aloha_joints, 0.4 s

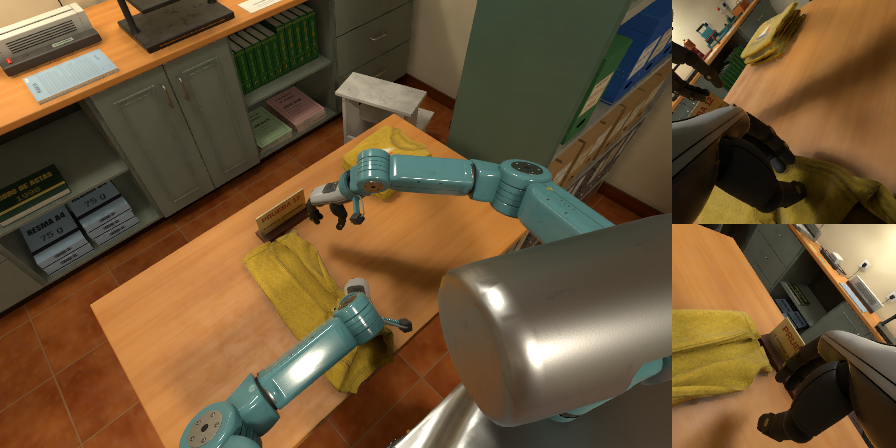R joints 76 29 -69 85 54 -64 26, 613 -106 117, 0 0 -100, 89 46 0, 40, tips 15 19 125, 21 75 125, 4 74 126. L joints 64 18 -85 112 26 -77 61, 419 -41 37, 0 0 -100, -85 53 0, 22, tips 15 -28 125, 21 -65 125, 4 -66 126. Torso joints 283. Base. Camera 113 208 880, 50 -34 -80, -61 -79 -5
[1.120, 0.312, -1.482, 1.950, 0.453, -1.341, 1.058, 0.23, 0.015, -0.028, 0.125, 0.021, -0.065, 0.125, 0.004, -0.066, 0.126, 1.324, 0.510, -1.199, 1.484, 0.945, -1.113, 0.452, 0.42, 0.015, 0.019, 0.125, 0.021, 0.075, 0.125, 0.004, 0.074, 0.126, 0.283, 0.000, 0.000, 0.000]

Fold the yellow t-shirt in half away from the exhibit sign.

[1.132, 0.433, -1.448, 1.984, 0.507, -1.276, 0.993, 0.24, 0.015, -0.028, 0.124, 0.021, -0.065, 0.125, 0.004, -0.066, 0.125, 1.323, 0.465, -1.204, 1.431, 0.906, -1.114, 0.498, 0.42, 0.015, 0.019, 0.125, 0.021, 0.075, 0.125, 0.004, 0.074, 0.125, 0.283, 0.000, 0.000, 0.000]
